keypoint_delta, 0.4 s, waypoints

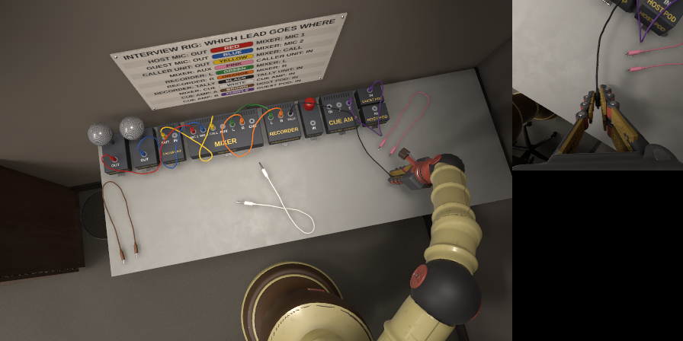R 464 1200 231, -12 99 11, 69 0 73, 11. Base. Camera 1294, -1 98 21, 100 1 0

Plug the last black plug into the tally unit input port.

R472475469451475553439478534 B500500500
